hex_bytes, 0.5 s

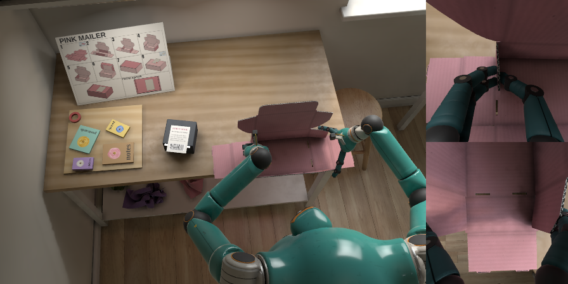R 400 1450 655, -47 88 -1, -11 -4 99, 126, tips 0 -101 127, 12 98 132, -12 93 134. L 118 1433 666, -3 83 55, 100 0 5, 0, tips 0 9 144, 12 -5 146, -12 -3 146. Base. Camera 2286, -2 90 44, 100 3 0

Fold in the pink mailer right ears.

7F28147B181F7EF81B0008008388228007AC82E8008247E0800800800800800800FFE800800800800800800800800800800800800
